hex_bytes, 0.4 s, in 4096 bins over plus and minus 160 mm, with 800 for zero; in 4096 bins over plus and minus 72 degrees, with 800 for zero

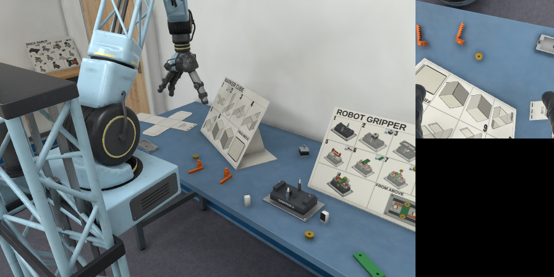R -111 432 1277, 0 100 0, -77 0 64, 152, tips 0 -93 176, 30 124 158, 0 90 178, -30 124 158. Base. Camera 717, -3 44 90, 100 6 0

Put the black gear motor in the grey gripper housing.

75375375680080080004C8008517FF8008008008007AC800800800800800800800
